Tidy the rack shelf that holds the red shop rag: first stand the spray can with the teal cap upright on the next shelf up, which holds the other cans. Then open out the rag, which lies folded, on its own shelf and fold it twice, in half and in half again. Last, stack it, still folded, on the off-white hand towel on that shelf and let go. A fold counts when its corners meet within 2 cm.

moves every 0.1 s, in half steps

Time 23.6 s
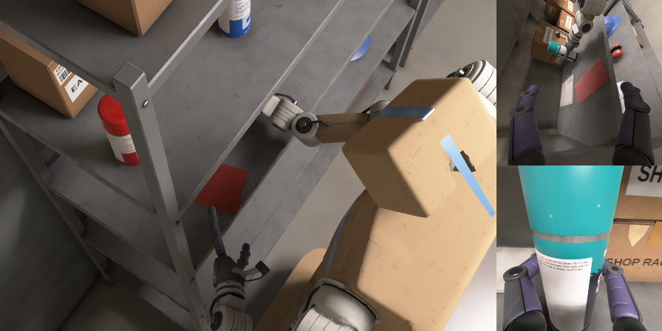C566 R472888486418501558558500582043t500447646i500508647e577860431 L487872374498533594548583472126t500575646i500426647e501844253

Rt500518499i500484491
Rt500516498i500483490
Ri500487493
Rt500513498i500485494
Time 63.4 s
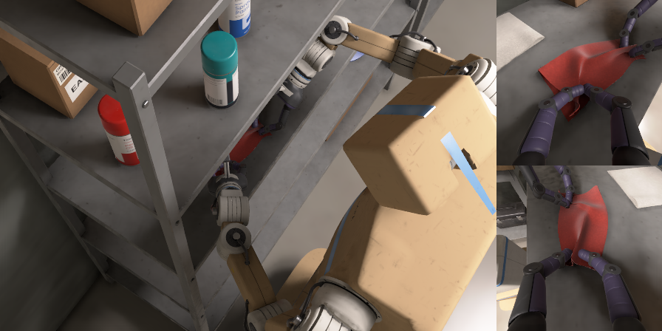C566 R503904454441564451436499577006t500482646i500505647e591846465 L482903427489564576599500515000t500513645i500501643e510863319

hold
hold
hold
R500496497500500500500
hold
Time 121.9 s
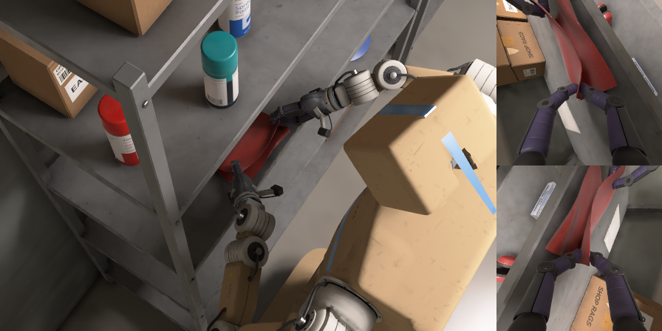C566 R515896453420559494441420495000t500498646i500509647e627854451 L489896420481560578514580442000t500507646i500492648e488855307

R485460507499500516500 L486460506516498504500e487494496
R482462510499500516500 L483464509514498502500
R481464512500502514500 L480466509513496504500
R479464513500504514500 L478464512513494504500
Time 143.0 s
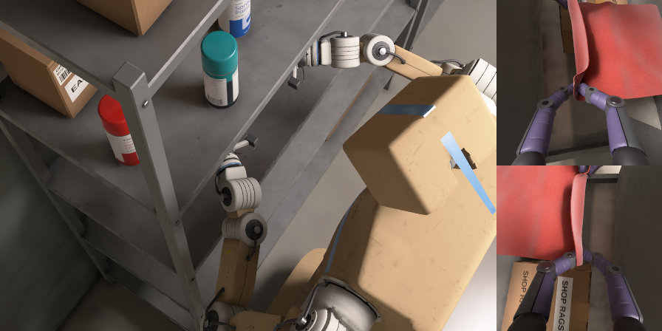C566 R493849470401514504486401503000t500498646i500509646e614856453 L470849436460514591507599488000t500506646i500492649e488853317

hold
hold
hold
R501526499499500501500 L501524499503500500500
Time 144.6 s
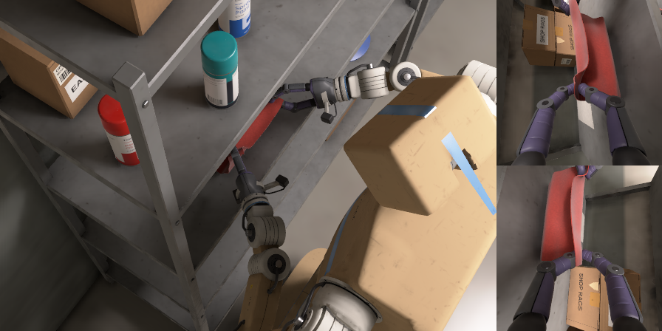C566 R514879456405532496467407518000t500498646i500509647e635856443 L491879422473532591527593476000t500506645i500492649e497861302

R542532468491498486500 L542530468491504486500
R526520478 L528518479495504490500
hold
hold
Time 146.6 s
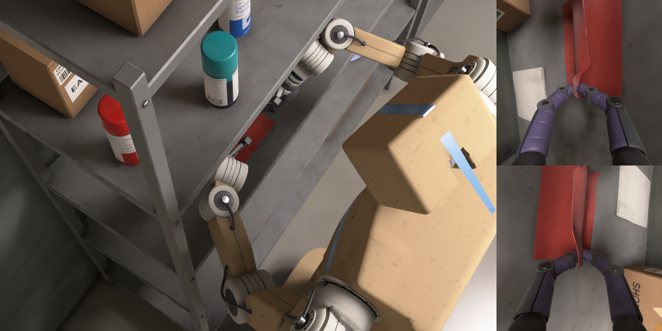C566 R500897464444582489425454547000t500498645i500509647e592848463 L476897430485583553572546448000t500506645i500492649e498852334

R485518507495502487500 L486520506
L496502499497498497500
L500496494500498500500
hold
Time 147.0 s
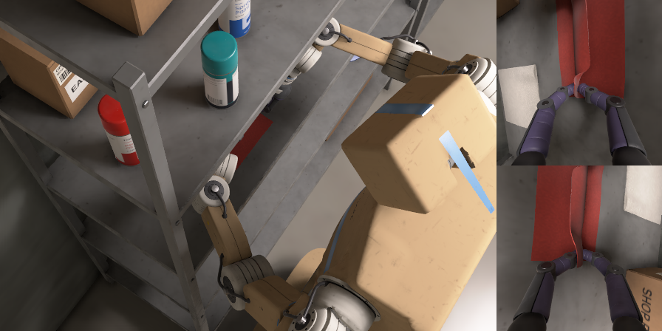C566 R498900465448585488423459549000t500498645i500509647e587846463 L475900431488586549574541447000t500506645i500492649e498849338

hold
R496496502t500524485i500464476 L493496502t500475485i500541471
R490496505t500513492i500476486 L489496506t500486491i500528482
R489496506t500494498i500496496 L489494506t500503498i500505494
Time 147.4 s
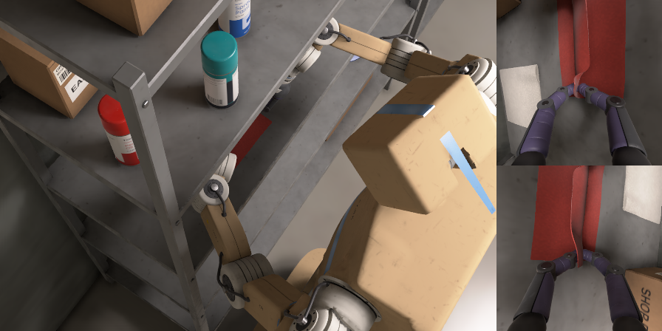C566 R497900465448585488423459549000t500498646i500509647e586845463 L473900432488586549574541447000t500506645i500491649e497848339

R490496505t500484501i500508500 L489494506t500512501i500491498
R487496505501500501500t500483501i500511500 L488496510501500501500t500513501i500490498
R483496503503500503500t500486501i500511501 L486498515503500506500t500511502i500488500
R480496503504500504500t500496500i500505501 L485500516504500507500t500504500i500495500
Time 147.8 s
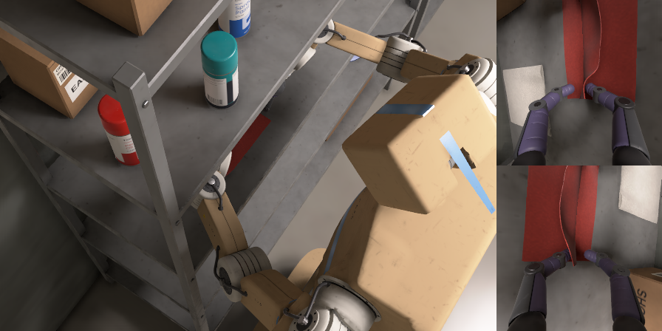C566 R493900467448584489423459548020t500481646i500517646e583844463 L470900435487586550573542447019t500519646i500483646e496845342

R479498502504500507500 L486500517504500507500
R479498502504500507500t500502500i500499500 L483498517506500508500t500499500
R479498502504500507500 L483494517507500510500
R477498503506500508500 L483490517510500512500t500497499i500504499
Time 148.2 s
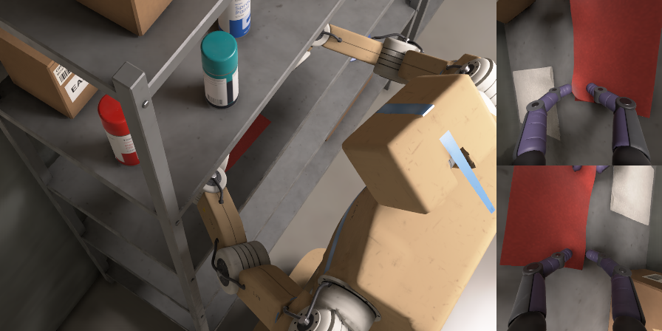C566 R488900469444582491425454547021t500481646i500518647e581844462 L466900440482583553571549449021t500519646i500482646e495842344

R476496505507500510500 L482484513510500515500t500493498i500510497
R480486506510500512500 L483468500512500517500t500500501i500500501
R486476509510502515500 L488452486515500519500t500502501
R499464510512502517500 L495446470513500518500t500504501
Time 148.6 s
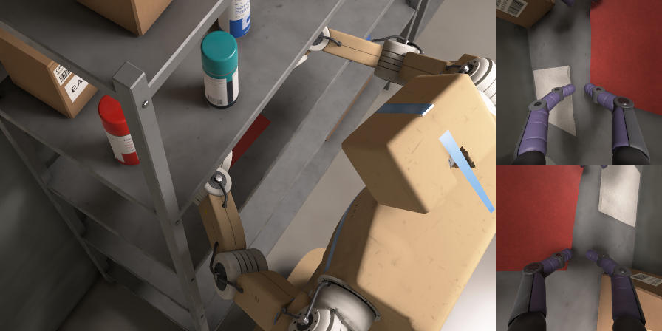C566 R484898471437577496429444544020t500481646i500518647e583845462 L462894441472575560564561453016t500517646i500485646e493845339

R512454511512500517500 L502448463509500514500
R523450511510500515500 L502466474504500507500i500499500
R529452511507500513500 L501488490
R520468505504500507500
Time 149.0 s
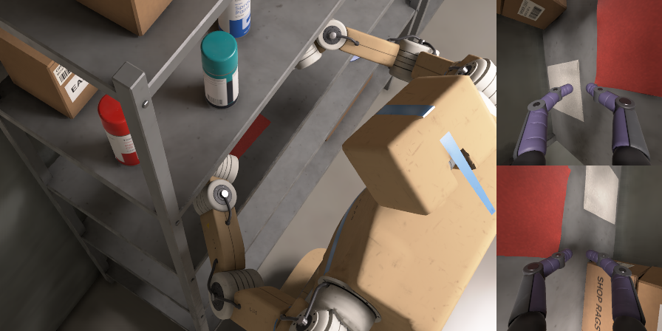C566 R487888474429570502436434539020t500481646i500518647e592847464 L462887437468570563560567456020t500519646i500482647e492849333

hold
hold
hold
hold
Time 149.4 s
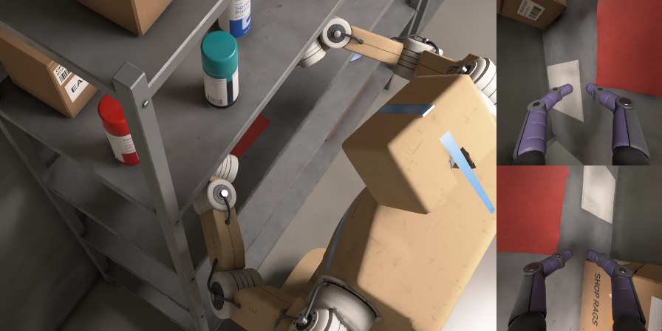C566 R488887474428569502437433539020t500481646i500518647e593847464 L462887437468571563560567456020t500519646i500482647e492849333

hold
hold
R503496497
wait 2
R504498490487502496500t500504500i500495500 L520492470510508510500t500506500i500494500
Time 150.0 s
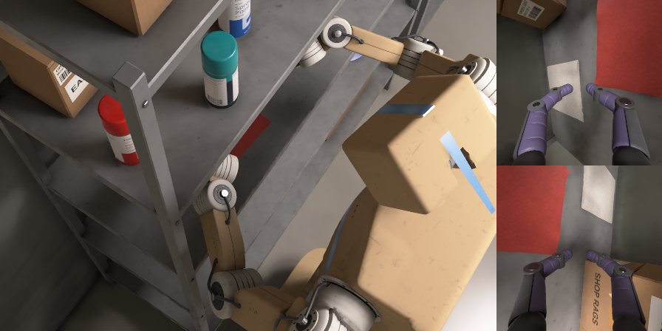C566 R488887474428570502436434540020t500481646i500518647e593847464 L463886437467570564559568456020t500519646i500482647e492849333

R507500481473504491500 L541486442520516519500t500518500i500482500e481532407
R506500476467506488500t500504500i500495500 L552484431523520522500t500522500i500478500
R506500479469506487500t500504500i500496500 L553486432523520522500t500516500
R508502483467506485500t500506498i500491497 L555488433523520522500
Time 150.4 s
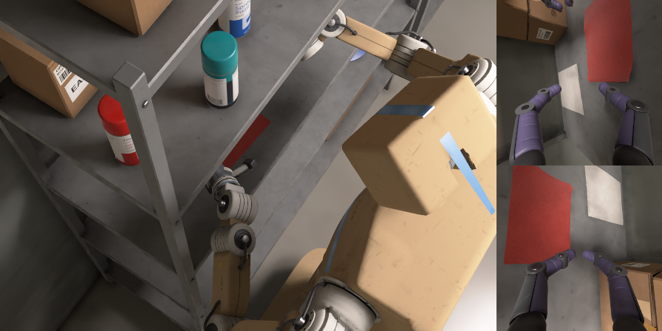C566 R490888470434574487434451557008t500487646i500512647e588845465 L474883423468553579541583461062t500540646i500462647e488855311

R508504480467506485500t500502500i500498500 L555490433523520522500
R508502480469508487500t500506498i500490496 L556502429525520523500
R508502480467508488500t500498501i500502501 L557514422525520523500
R509502479467506488500t500499501i500503501 L553518421525518523500e520502417
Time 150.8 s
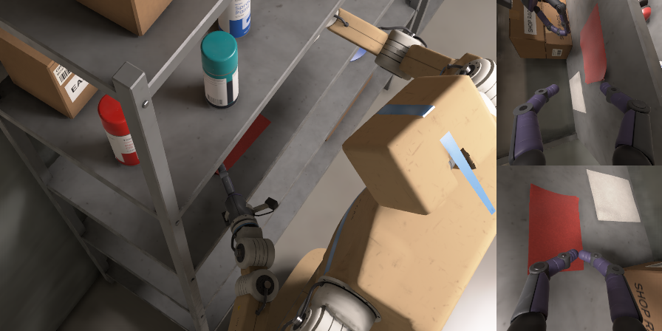C566 R491889466440575472434473570001t500490645i500507645e583842465 L485884408473534590522593471066t500541646i500460647e491857291

R508502480467506488500i500505502e473472513 L554520419525518523500e521496423
R508502480469506487500e476466516 L554522419525520523500
R509504481469506487500e475468512 L553520426523518522500
R509510479467506488500e471470508 L534512452516510515500
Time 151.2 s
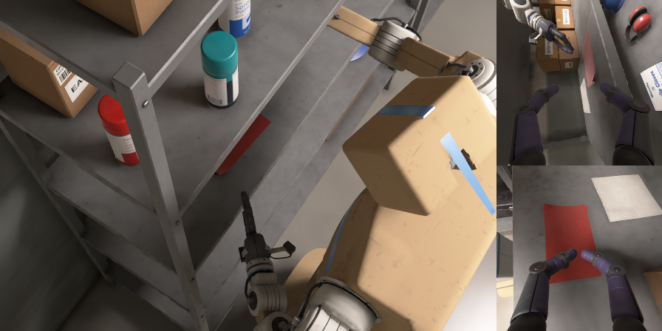C566 R493891461446572457436498577005t500489646i500511646e578836468 L496888392481515597504599485066t500542646i500459647e495855276

R508516480470506488500e465470502 L511502483506504506500
R505528480473504488500e455466493 L503500497
R505538469471502489500e426454482
R505538483481504493500e423454474
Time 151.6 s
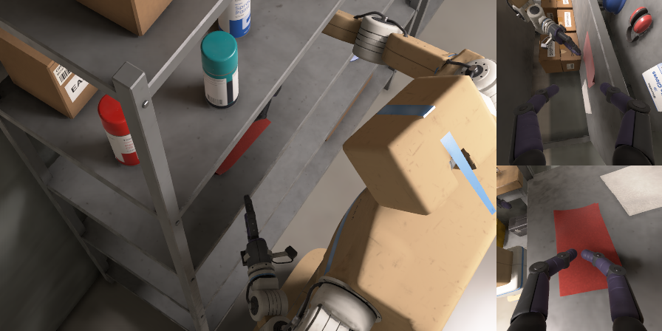C566 R494898455450565443439520576005t500489646i500511646e568829467 L497889392482514597503599486066t500542646i500459647e496855275

R504534504497506497500
R504526504
R506512497
R506500497
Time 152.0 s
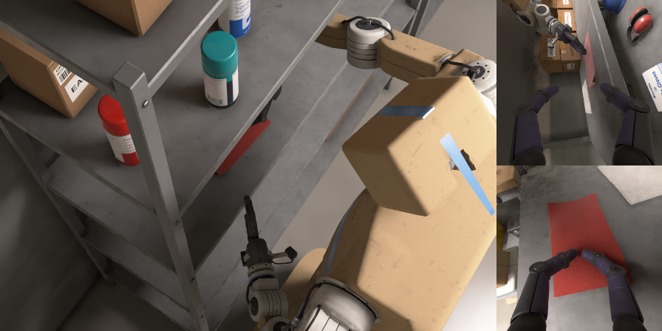C566 R494903457449565444440520577005t500489646i500511646e562827464 L497889392482514597503599487066t500542646i500459647e496855275

hold
hold
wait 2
R506496494
hold
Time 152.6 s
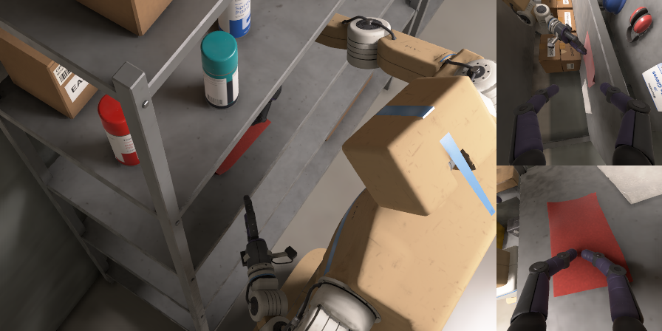C566 R494903457450566444440520577005t500489646i500511646e562827464 L497889392482514597503599486066t500542646i500459647e496855275

hold
R504494496
hold
hold
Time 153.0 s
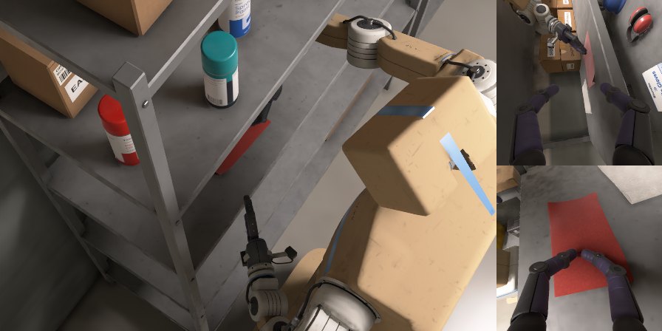C566 R494903456450566444440520578005t500489646i500511646e563827464 L497889392482514597503599486066t500542646i500459647e496855275

R504498496
hold
hold
hold
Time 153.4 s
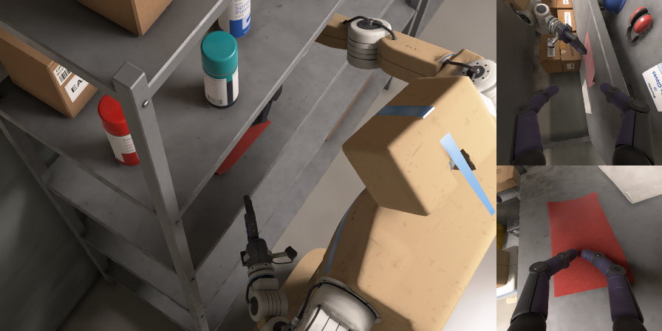C566 R494903456450566444440520578005t500489646i500511646e563827464 L497889392482514597503599486066t500542646i500459647e496855275

R528514505503502494500
R557524501503508489500
R547490520497526500500e638598517 Le500500503
R549484521496536504500i500508504e686622522
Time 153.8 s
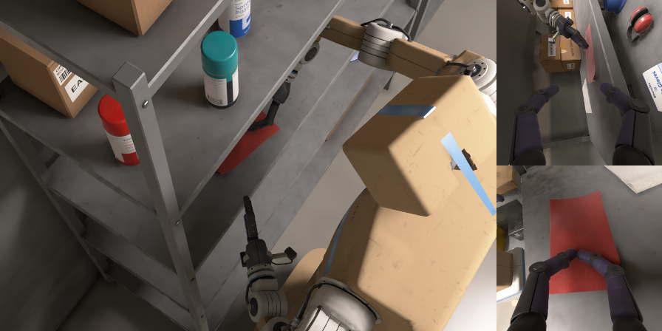C566 R499905456446565446447523581000t500488646i500503642e571833465 L497889391482514597503599486066t500542646i500459647e496854275

R559488534504540504500i500510506
R558494500503536503500i500511506
R539502476499522501500
R516502480497510500500i500504501
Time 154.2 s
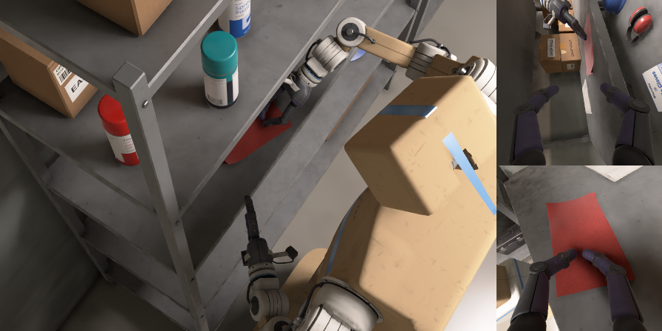C566 R508903458435565461465520591008t500489646i500513648e600850463 L497889392482514597502599486066t500542646i500459647e496855275

hold
R503504494
Ri500501500
R509504481500504500500i500501500
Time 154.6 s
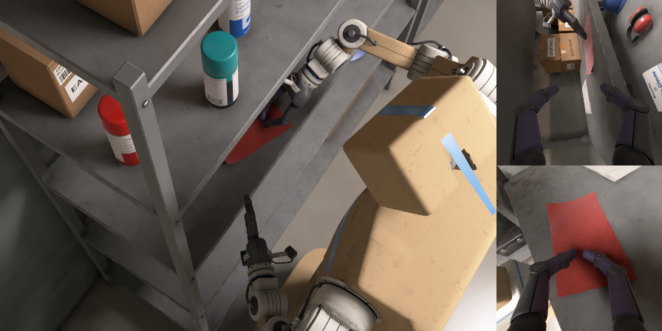C566 R508903457435565461466521592008t500489646i500514647e602850462 L497889392482514597503599486066t500542646i500459647e496855275

R519502460500512500500i500500501
R523502444499520499500i500499500
R520502439499522499500
R514502436499522499500i500499500
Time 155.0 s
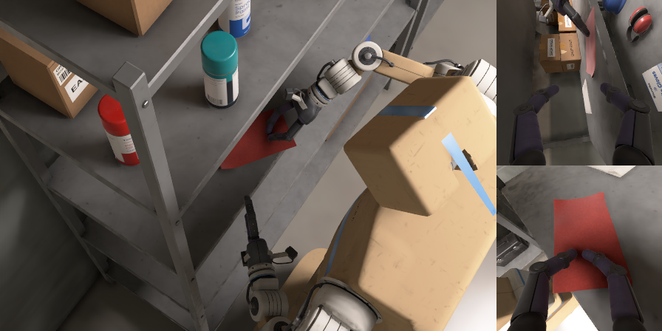C566 R512903447430565471479521596007t500489646i500512647e612856454 L497889392482514597502599487066t500542646i500459647e496855275

R508502436499524499500
R501502438500524500500
R497502436500526500500
R491502439500526500500
